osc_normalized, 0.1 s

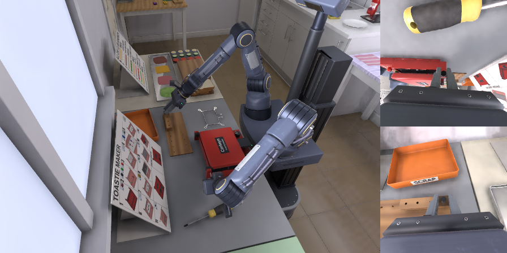R 594 -168 870, 71 0 -71, 1 -100 0, 24. L 474 335 891, 1 -69 -73, 100 -3 3, 13. Base. Camera 662 840 1691, -14 -71 -69, -98 20 -1

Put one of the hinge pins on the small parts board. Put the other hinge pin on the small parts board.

[-0.013, 0.000, 0.016, 0.000, 0.000, 0.000, 0.56, 0.008, 0.000, 0.070, 0.040, -0.055, -0.045, 1.00, 0.000, 0.000, 0.000]
